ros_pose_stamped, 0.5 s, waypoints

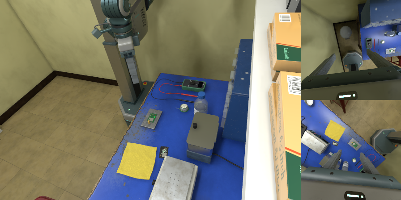R 415 -643 365, 0 0 -100, -52 86 0, 76. L 647 -40 521, 0 0 -100, 0 -100 0, 128. Camera 757 -1125 785, -37 60 -70, 91 38 -16
right_pose: {position: {x: 0.4151, y: -0.6433, z: 0.3652}, orientation: {x: 0.268, y: -0.964, z: -0.002, w: 0.000}}
right_gripper: {position: 0.0760}
left_pose: {position: {x: 0.6470, y: -0.0399, z: 0.5206}, orientation: {x: -1.000, y: -0.001, z: 0.001, w: 0.000}}
left_gripper: {position: 0.1280}

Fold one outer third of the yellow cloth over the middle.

right_pose: {position: {x: 0.3921, y: -0.7180, z: 0.2952}, orientation: {x: 0.457, y: -0.889, z: 0.002, w: 0.000}}
right_gripper: {position: 0.0570}
left_pose: {position: {x: 0.6472, y: -0.0402, z: 0.5208}, orientation: {x: -1.000, y: -0.001, z: 0.001, w: 0.000}}
